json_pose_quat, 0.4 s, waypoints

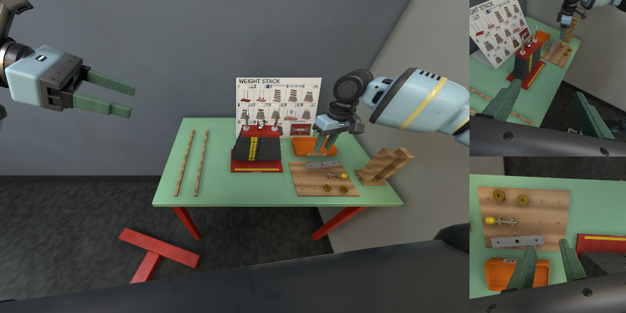R 522 -364 196, -8 -1 -100, -15 99 0, 33. L 482 166 432, 17 -83 -54, -98 -20 -1, 74. Base. Head -7 49. Camera 174 -10 587, 66 -8 -75, -12 -99 0
{"right": {"position": [0.522, -0.364, 0.196], "rotation": [0.040, 0.076, -0.996, 0.002], "gripper": 0.033}, "left": {"position": [0.482, 0.166, 0.432], "rotation": [0.302, 0.678, -0.557, 0.373], "gripper": 0.074}, "base": [0.000, 0.000, 0.000], "head": [-0.121, 0.850]}

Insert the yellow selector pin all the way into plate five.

{"right": {"position": [0.514, -0.425, 0.166], "rotation": [0.048, 0.345, -0.937, 0.019], "gripper": 0.043}, "left": {"rotation": [0.308, 0.677, -0.552, 0.377]}, "head": [-0.114, 0.848]}
